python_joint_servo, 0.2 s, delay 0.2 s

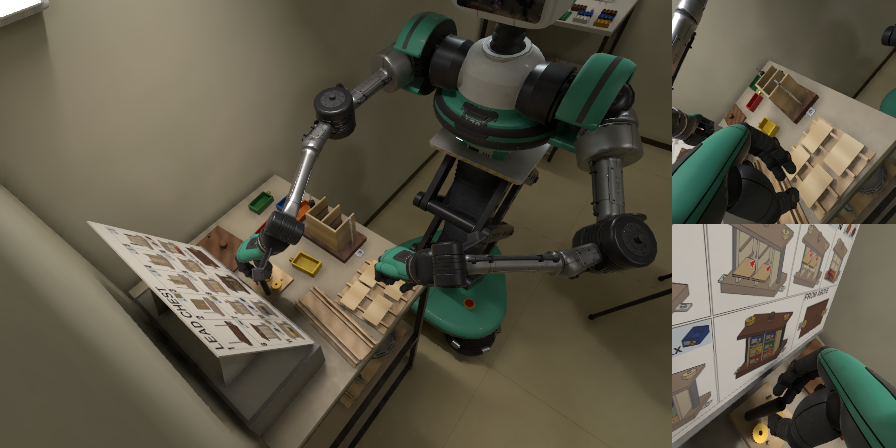R joints 90 13 -93 41 -127 86 -82, 687 -214 907, 0 1 -100, 42 -91 -1, 18, tips 15 30 124, 23 63 125, 6 63 125, -10 41 66, -21 40 59. L joints 70 34 -56 84 96 -83 -61, 520 79 964, 9 -1 -100, 21 98 0, 13, tips 15 -33 124, 24 -61 125, 7 -61 125, -10 -40 66, -21 -39 60. Torso joints 263. Base. Camera 862 297 1672, -41 -48 -78, -67 74 -9
right.servo_j([1.564, 0.222, -1.626, 0.716, -2.221, 1.500, -1.435])
right.gripper.move(0.018)
right.move_thumb(0.015, 0.030, 0.124)
right.move_index(0.023, 0.063, 0.125)
right.move_middle(0.006, 0.063, 0.125)
right.move_ring(-0.010, 0.041, 0.066)
right.move_little(-0.021, 0.040, 0.059)
left.servo_j([1.227, 0.602, -0.978, 1.466, 1.681, -1.446, -1.073])
left.gripper.move(0.013)
left.move_thumb(0.015, -0.033, 0.124)
left.move_index(0.024, -0.061, 0.125)
left.move_middle(0.007, -0.061, 0.125)
left.move_ring(-0.010, -0.040, 0.066)
left.move_little(-0.021, -0.039, 0.060)
torso.move(0.263)
base.move(0.000, 0.000, 0.000)

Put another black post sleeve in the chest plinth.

right.gripper.move(0.005)
right.move_thumb(0.015, 0.037, 0.124)
right.move_index(0.023, 0.058, 0.125)
right.move_middle(0.006, 0.055, 0.125)
